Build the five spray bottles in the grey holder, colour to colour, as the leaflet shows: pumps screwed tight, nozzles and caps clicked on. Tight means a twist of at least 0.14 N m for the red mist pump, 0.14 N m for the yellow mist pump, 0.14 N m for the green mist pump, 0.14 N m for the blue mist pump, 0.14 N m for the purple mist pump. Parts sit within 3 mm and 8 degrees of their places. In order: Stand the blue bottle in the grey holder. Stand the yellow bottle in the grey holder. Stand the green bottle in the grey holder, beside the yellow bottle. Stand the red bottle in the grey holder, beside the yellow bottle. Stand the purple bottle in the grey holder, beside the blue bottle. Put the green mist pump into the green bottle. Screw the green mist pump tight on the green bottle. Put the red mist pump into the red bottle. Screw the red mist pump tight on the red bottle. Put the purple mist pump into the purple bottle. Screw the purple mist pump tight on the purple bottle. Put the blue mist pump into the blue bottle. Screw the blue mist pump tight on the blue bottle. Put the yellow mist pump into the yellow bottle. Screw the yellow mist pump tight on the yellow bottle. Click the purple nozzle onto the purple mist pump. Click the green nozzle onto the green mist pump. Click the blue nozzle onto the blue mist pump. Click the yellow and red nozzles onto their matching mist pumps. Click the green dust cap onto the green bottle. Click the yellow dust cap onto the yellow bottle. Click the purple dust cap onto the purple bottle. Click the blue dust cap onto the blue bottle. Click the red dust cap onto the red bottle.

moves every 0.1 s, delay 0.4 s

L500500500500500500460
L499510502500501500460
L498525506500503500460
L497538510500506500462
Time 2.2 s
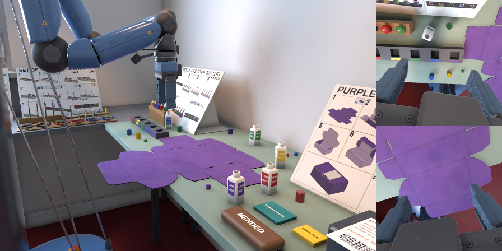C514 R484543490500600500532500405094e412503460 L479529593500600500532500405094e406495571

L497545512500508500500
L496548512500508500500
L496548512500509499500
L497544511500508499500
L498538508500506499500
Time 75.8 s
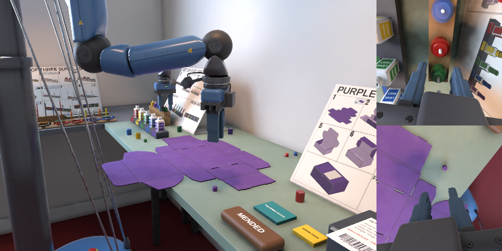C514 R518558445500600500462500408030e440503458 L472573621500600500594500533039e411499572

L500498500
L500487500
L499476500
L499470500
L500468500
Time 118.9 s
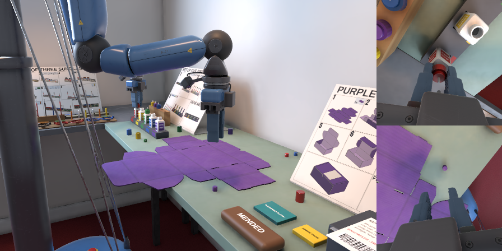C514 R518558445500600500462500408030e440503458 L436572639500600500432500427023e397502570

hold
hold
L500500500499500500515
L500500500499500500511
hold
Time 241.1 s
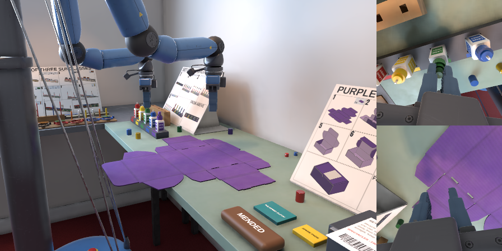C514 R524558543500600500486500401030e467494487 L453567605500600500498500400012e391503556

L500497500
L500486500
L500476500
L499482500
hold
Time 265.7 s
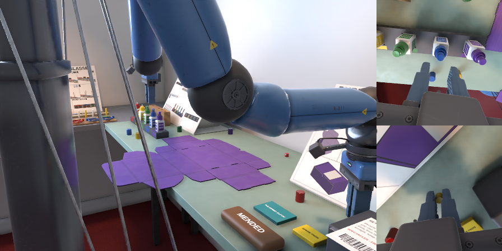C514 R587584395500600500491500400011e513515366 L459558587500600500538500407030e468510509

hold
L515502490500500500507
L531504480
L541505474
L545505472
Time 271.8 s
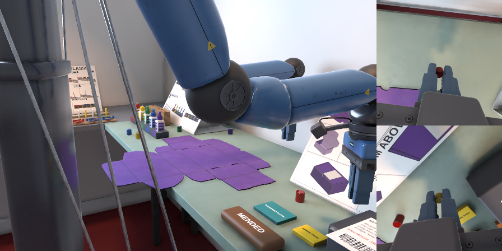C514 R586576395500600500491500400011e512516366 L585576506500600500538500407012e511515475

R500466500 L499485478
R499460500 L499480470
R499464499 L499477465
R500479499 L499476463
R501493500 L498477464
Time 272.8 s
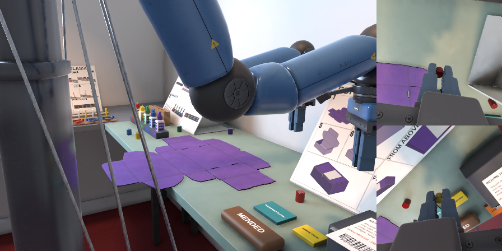C514 R587558395500600500491500400011e514515366 L584562485500600500538500407012e507517467

hold
B499499500
B492496500
L499499499 B480490500
B468483500
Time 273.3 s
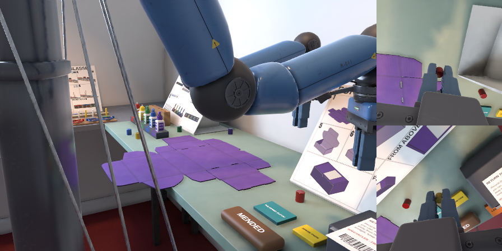C514 R587558395500600500491500400011e514515367 L584558479500600500538500407012e508517465

B459478499
B455476499
B456476499
B462479500
B473485500
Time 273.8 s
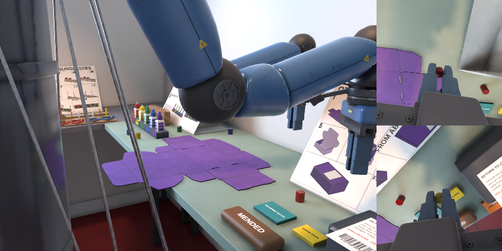C514 R580559392499600499491499400011e506515362 L577559475499600499538500407012e500517461

B486493500
B497501502
B499508510
B497514519
R498499502 B493521528
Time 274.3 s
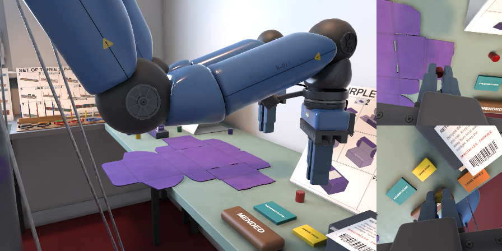C514 R556557378501600500491500400011e484515350 L554557461501600500537500407012e478518448

B491527537
B489533545
B488538553
B486542558
B485545563
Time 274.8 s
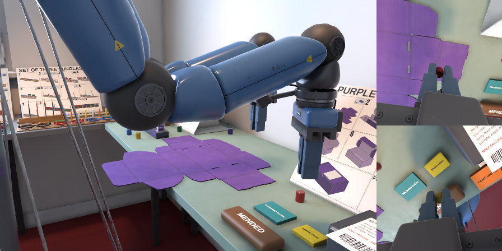C514 R556558391500600500497500400011e484515358 L549558474499600500542501409012e473517457

B484548566
B483549569
B483550569
B483549569
B484548567
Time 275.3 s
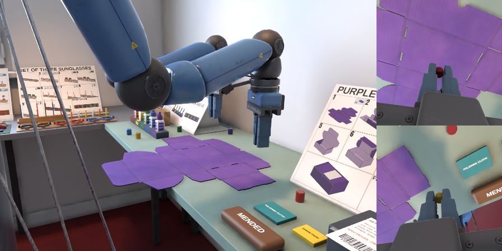C514 R543558439500600500518500402011e480515393 L519558519500600500560500420012e448517486

B485545563
B486542558
B488538553
B490533546
B491528538
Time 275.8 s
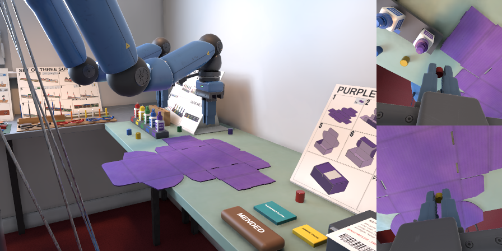C514 R513558495500600500543500410011e465515433 L469558566500600500579500439012e410517516

B493521530
B496514520
B498508510
B501503505
B507503509
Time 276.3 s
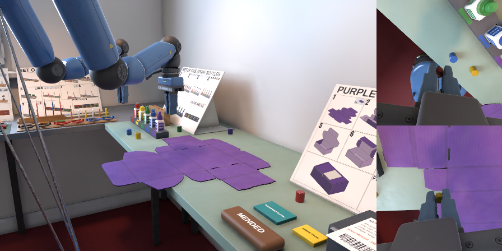C514 R483558530500600500559499420011e447515460 L426558591500600500590500455012e377517530

B514506518
B520510526
B524513533
B528516539
B530517543
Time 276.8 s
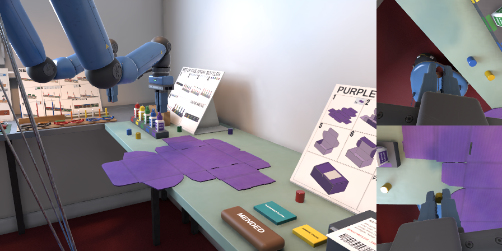C514 R476558538500600500564500423011e444515467 L416557596500600500592500460012e370518533

B531516544
B530515542
B528515539
B524513534
B519510528
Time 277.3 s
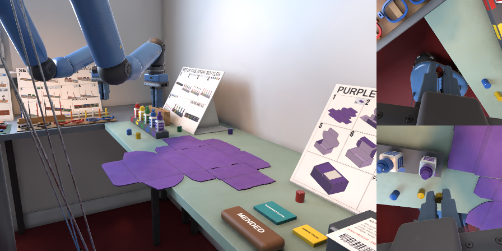C514 R467558567500600500573500432011e445515491 L400558616500600500596500473012e363517547

B514507520
B507504510
hold
hold
hold
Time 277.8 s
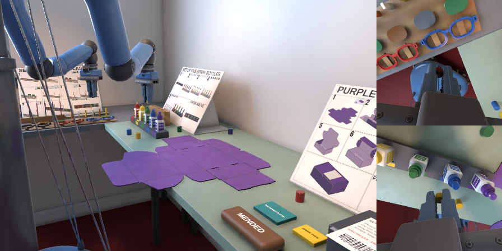C514 R454558595500600500582500443011e443515517 L381558634500600500599500487012e355517560

hold
hold
hold
hold
hold
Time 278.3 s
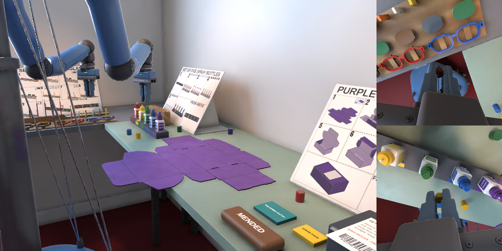C514 R453558597500600500583500444011e443515520 L379557635500600500599500488012e353517562

L503499499
L515499500500502500500
L529499501500504500500
L539498502500507500500
L545498502500509500500
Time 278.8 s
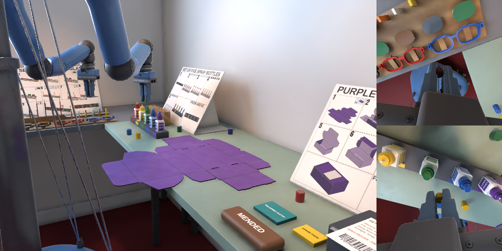C514 R453558597500600500583500444011e443515520 L378558635500600500599500488012e353517562

L547498502500510500500
L547498502500511499500
L546498502501512499500
L546498501501511499500
L546498501500510499500
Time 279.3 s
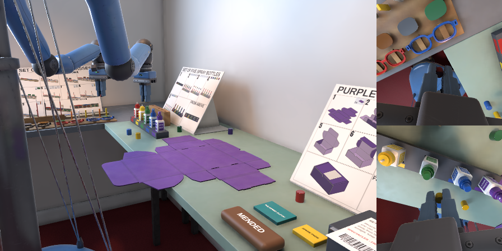C514 R453558597500600500583500444011e443515520 L395557636499600500598500478012e360514566

L545500502500509500500
L537505502500507500500
L526509501500505499500
L512506500500503499500
hold
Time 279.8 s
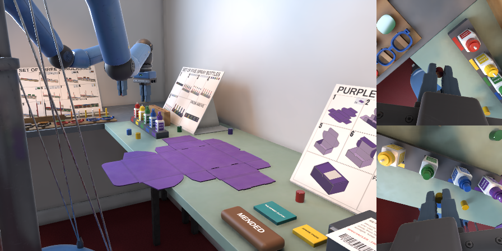C514 R453558597500600500583500444011e443515520 L421557637500600500591500458012e374506573

hold
hold
L505508503
L509515506
L506515505
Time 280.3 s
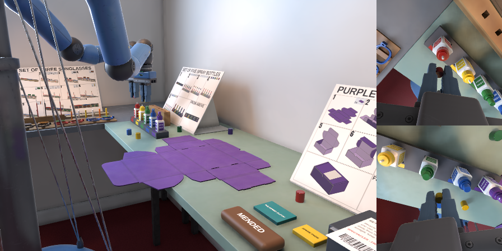C514 R453558597500600500583500444011e443515520 L433559637500600500587500451012e382500576

L502513502
L500510500
L499509499
L499508499
hold
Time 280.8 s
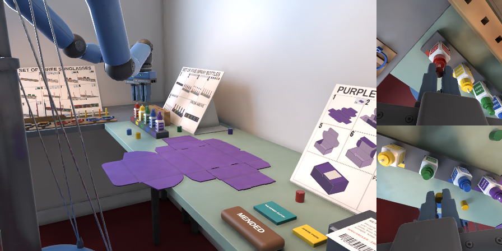C514 R453558597500600500583500444011e443515520 L436564639500600500587500451012e384497579

L499502500
L499499500
L499496500
L499493499
L500494499
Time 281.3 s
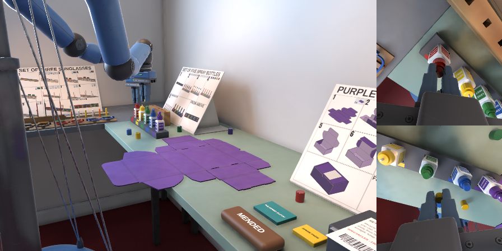C514 R452558597500600500583500444011e443515520 L436567639500600500587500451012e384496579

hold
L500499500
hold
L500501500
L500504500
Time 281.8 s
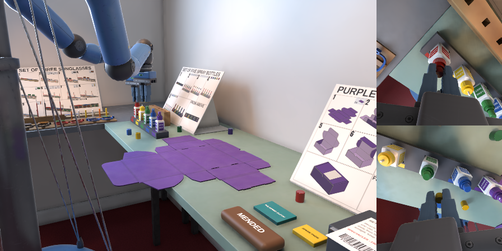C514 R453558597500600500583500444011e443515520 L436565639500600500587500451012e384497579

L500506500500500500518
hold
hold
hold
hold
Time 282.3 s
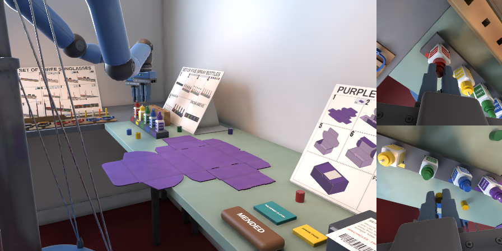C514 R453558597500600500583500444011e443515520 L436566639500600500587500451012e384497579

hold
L498498499
L492489500
R499499502 L484480501
R493498514 L470482502
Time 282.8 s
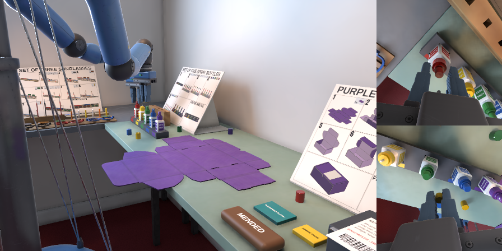C514 R453558597500600500583500444011e443515520 L436567639500600500587500451030e384497579

R486497529 L457490502
R481497539 L451496503
R479499543 L450498503
R483504536 L450499503
R488507526 L451498502
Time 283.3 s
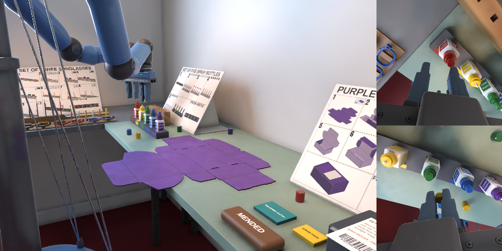C514 R452558600500600500583500444011e442514522 L428560640500600500587500451030e379502577

R494505513 L451498502
L453498502
R500500499 L458498501
L466498501
L481499501
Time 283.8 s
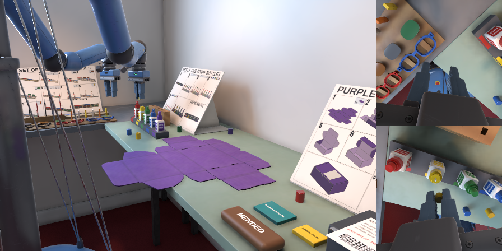C514 R442559620500600499583499444011e440501540 L401559641501600500587499451030e364511571

hold
hold
hold
hold
hold
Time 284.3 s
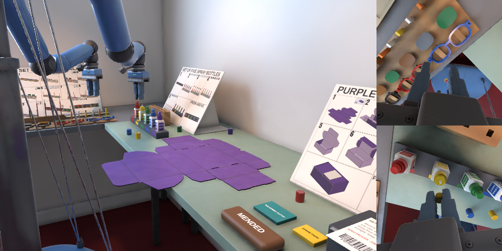C514 R442559620500600500583500444011e439501540 L381558642501600500587499451030e355514568

R504507503
R508514506
R507515505
R502513502
R500510500 L500500500
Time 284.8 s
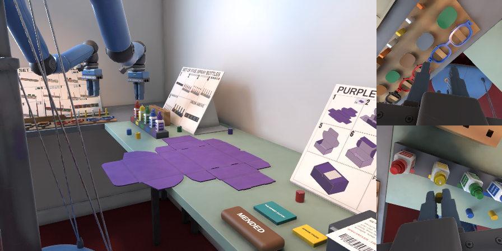C514 R442559620500600500583500444011e439501540 L381558642500600500587500451030e355514568

R500508499
R500507499
hold
R500501500
R500498499
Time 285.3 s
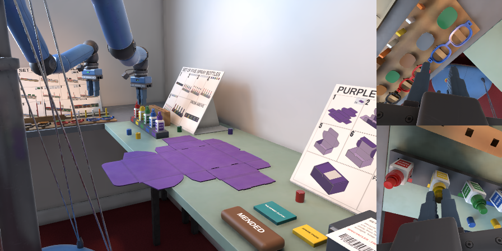C514 R444566622500600500583500444011e441498543 L381558642500600500587500451030e355514568

R500495499
R500493500
R499495500
R499497500
hold
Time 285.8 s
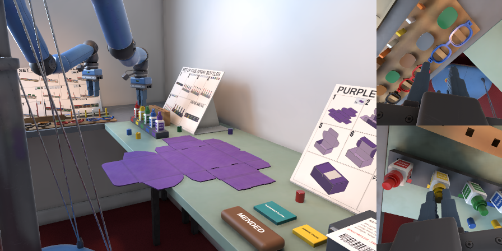C514 R444567622500600500583500444011e441498543 L381558642500600500587500451030e355514568

hold
R500504500
R500507499500500500518
hold
R500501500
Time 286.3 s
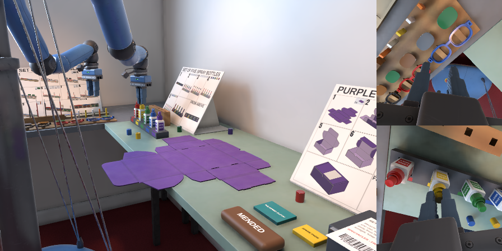C514 R444565622500600500583500444011e440498543 L381558642500600500587500451030e355514568

hold
hold
hold
R501498499500500500540
R507489494500502500540
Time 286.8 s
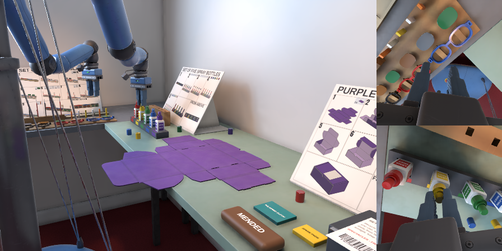C514 R444567622500600500583500444021e441498543 L381558642500600500587500451030e355514568

R515482489500504500540
R526489480500507500527
R536500473500511500500
R540507470500514500500
R540508471500515500500
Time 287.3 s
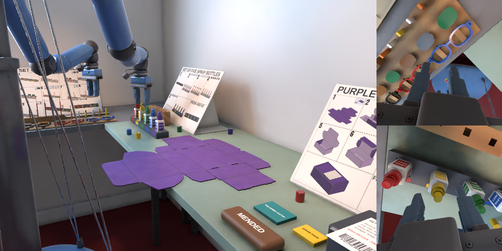C514 R445565621500600500582500443058e441499542 L381558643500600500587500451030e355514568

R539509470499516500500
R539509470499516500500
R539509471500515500500
R538509472500513500500
R532512476500510499500
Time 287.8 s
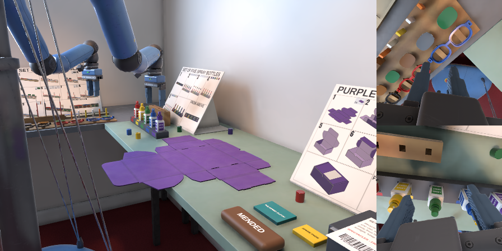C514 R464564607500600501568501427085e448509529 L381558642500600500587500451030e355514568

R525513482500507499500
R513508490
R503502497
R500500500
hold
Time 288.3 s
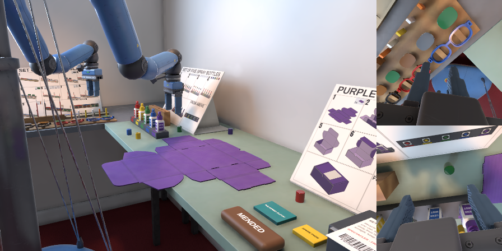C514 R485570592500600501547501412085e454514518 L381558642500600500587500451030e355514568

R500501500500500500460
R503511501500500500460
R505522502500500500460
R504528501
R503528501500500500464
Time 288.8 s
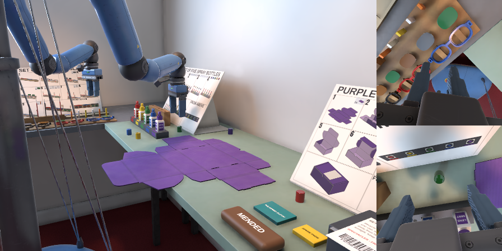C514 R488572589500600500545500410085e455514517 L381558642500600500587500451030e355514568

R501524500
R500519500
R499510499
R500502500
R500500500
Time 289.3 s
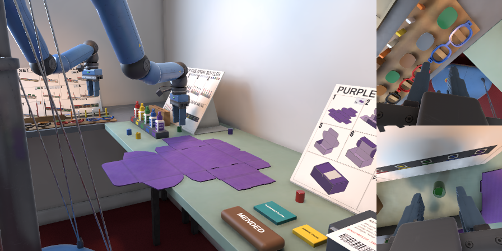C514 R490584590500600500544500410045e456513519 L381558642500600500587500451030e355514568

R500500500500500500462
hold
hold
hold
hold
hold
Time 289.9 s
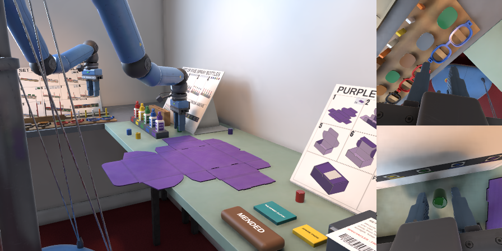C514 R490589590500600500545500410038e457513520 L381558642500600500587500451030e355514568

R500497499
R500485499
R500472500
R500466500
R500469500
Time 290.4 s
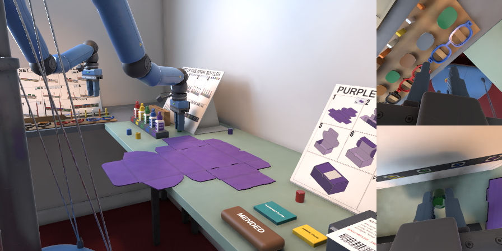C514 R490589590500600500545500410020e457513520 L381558642500600500587500451030e355514568

R500482500
R500494500
hold
hold
R494486503
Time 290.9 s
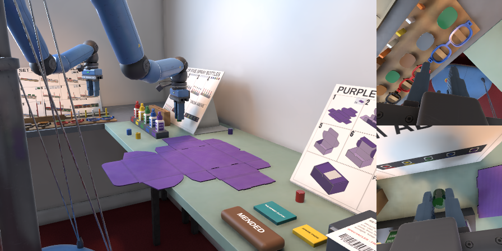C514 R490575590500600500545500410020e456514518 L381558642500600500587500451030e355514568

R486474506
R473474510
R462478514
R458481517
R457484518
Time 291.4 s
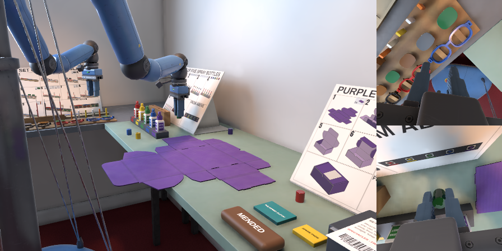C514 R489571591500600500545500410020e456514518 L381558642500600500587500451030e355514568

R456486517
R458488516
R465494514
R474501510
R486503505
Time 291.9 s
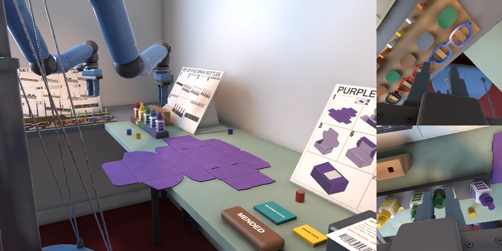C514 R469559599500600500545500410020e449513522 L381558642500600500587500451030e355514568

hold
hold
hold
R500509500
R500518501
